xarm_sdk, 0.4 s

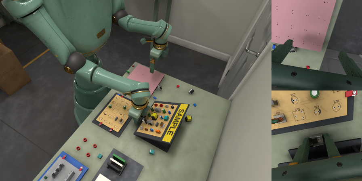R 448 -165 816, 0 0 -100, -4 100 0, 35. L 389 135 897, 0 0 -100, 0 100 0, 110. Base. Camera 650 -555 1585, -30 54 -79, 86 51 1
right.set_servo_cartesian([447.9, -164.8, 816.2, -179.9, -0.1, -177.8])
right.set_gripper_position(273)
left.set_servo_cartesian([389.0, 134.6, 897.0, 180.0, 0.0, -180.0])
left.set_gripper_position(850)
base.move(0.0, 0.0, 0.0)

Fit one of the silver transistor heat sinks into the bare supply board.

right.set_servo_cartesian([447.8, -165.5, 814.3, -179.9, 0.0, -177.8])
right.set_gripper_position(250)
left.set_servo_cartesian([389.1, 134.6, 897.2, 180.0, 0.0, -180.0])
